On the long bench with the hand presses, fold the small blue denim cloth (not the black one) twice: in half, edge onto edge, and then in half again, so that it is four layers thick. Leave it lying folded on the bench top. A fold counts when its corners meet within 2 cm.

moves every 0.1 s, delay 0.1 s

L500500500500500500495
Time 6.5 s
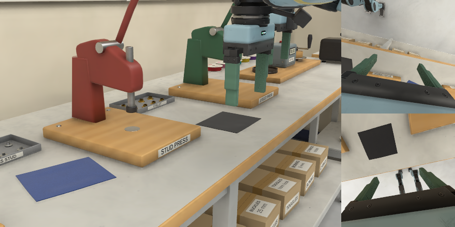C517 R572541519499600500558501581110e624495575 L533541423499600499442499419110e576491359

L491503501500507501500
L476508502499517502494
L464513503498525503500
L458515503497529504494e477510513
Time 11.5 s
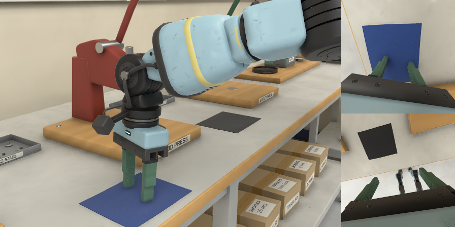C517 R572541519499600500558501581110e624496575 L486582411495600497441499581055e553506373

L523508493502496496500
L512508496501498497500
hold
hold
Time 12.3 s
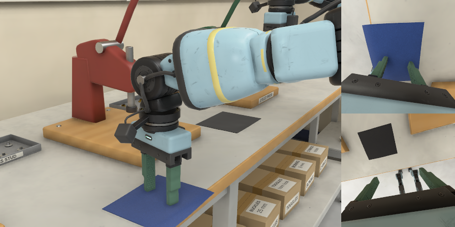C517 R572541519499600500558501581110e624496575 L494580408498600502437497577055e561517364

L510489494508495510500e530566482
L511495492509495511500e531559488
L512496488511494512500e538551489
L516495484514492516500e550548488
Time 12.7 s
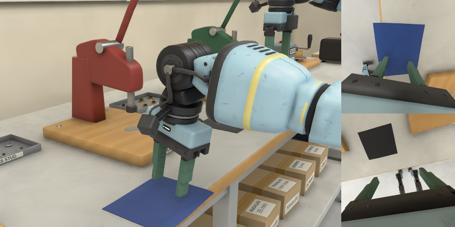C517 R572541519499600500558501581110e624495575 L498575405482597514434478571052e575543357

L520495481517490519497e563543487
L521494479519490519500e567543494
L520494481520491518500
L513497488514494513500
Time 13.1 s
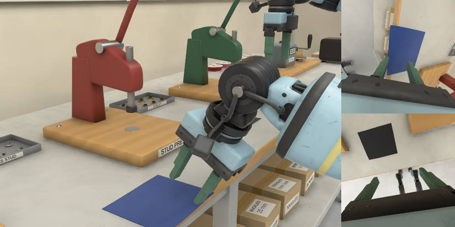C517 R572541519499600500558501581110e624496575 L506573397454582533436444552049e601562356

hold
L499500500
hold
hold
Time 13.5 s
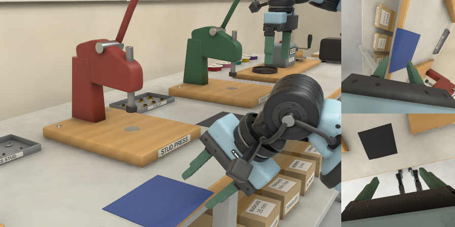C517 R572541519499600500558501581110e624496575 L508572395447575538439434544049e606566357

L501500500
L500504501502500502500
L499513501506500508500
L499520501508500511500
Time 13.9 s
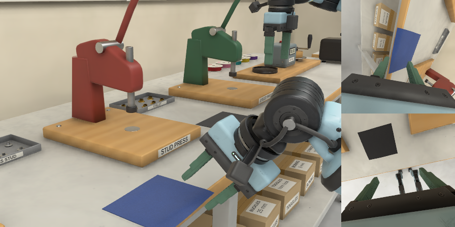C517 R572541519499600500558501581110e624496575 L508573395445573540441432543049e606566357

L498519502507500510500
L493513506505500507500
L485508511
L482505514
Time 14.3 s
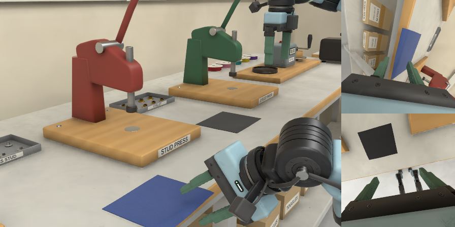C517 R572541519499600500558501581110e624496575 L506580397436561546450421536049e614575364

L486503510
L494501505
L500501500
L503500498500500500490
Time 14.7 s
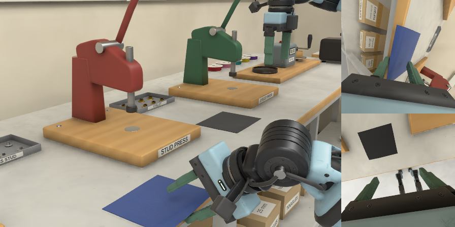C517 R572541519499600500558501581110e624496575 L501581400436561546450421536049e609576364

L505500496
L505500496500500500467
L505501496
L504500498500500500475
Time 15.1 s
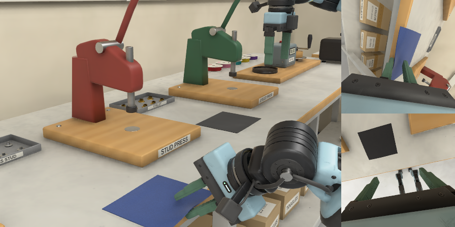C517 R572541519499600500558501581110e624496575 L503581399436561546450421536016e611576364

L502500499
hold
hold
L498497501498500497500
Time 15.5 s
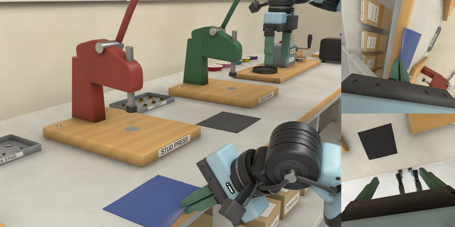C517 R572541519499600500558501581110e624496575 L504582398436561546450421536002e611576364

L495491503492500489500
L492485506487500482500
L489483507485500479500
L488482508484500478500
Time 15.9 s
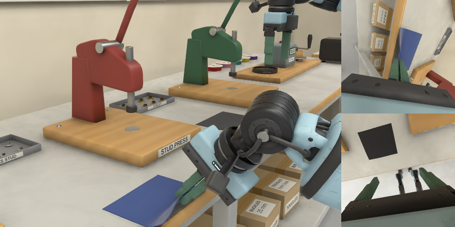C517 R572541519499600500558501581110e624496575 L501576401452580535435440547002e595562357

L486481510484501478500
L485481511485501479500
L485484510485500480500
L486487509486500480500
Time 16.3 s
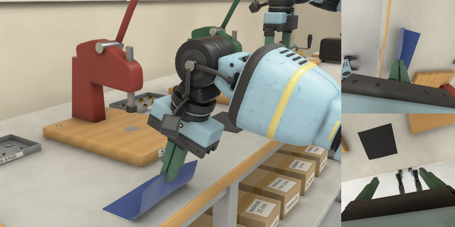C517 R572541519499600500558501581110e624496575 L495569405480597515422475557002e570534358

L488489508487500482500
L489490506487500483500
L488492505486500482500e464436550
L486493507486500481500
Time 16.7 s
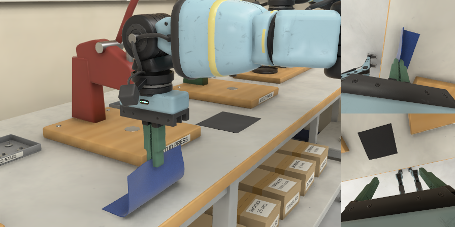C517 R572541519499600500558501581110e624495575 L490565408508600495419509558002e553504374

L485498509486500482500
L485505510487500483500e466494573
L486507509489500486500e472509567
L491504506494500492500
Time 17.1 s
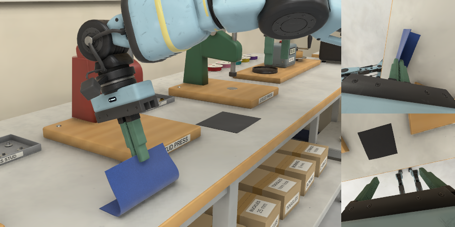C517 R572541519499600500558501581110e624496575 L484566413532592477426540554002e539499404

L497502502
hold
L501500499
hold
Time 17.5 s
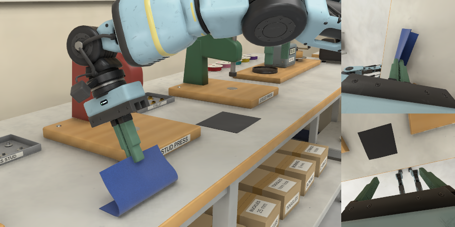C517 R572541519499600500558501581110e624496575 L483567414534591476427542553002e537501407

hold
hold
hold
hold
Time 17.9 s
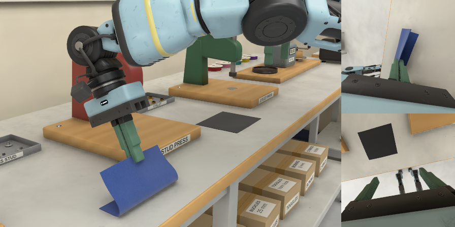C517 R572541519499600500558501581110e624496575 L483567413534591476426542553002e537501407

L499514501498504498500
L498527502496507496500
L498530502496505496500
L500525500498502497500
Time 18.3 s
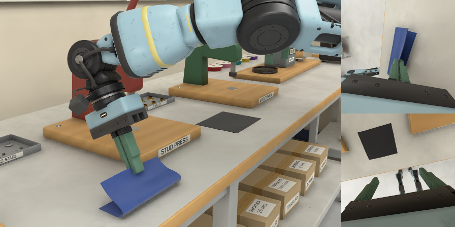C517 R572541519499600500558501581110e624496575 L483576414536588470432547556002e535507412

L501514499
L501505499
hold
L500500500
hold
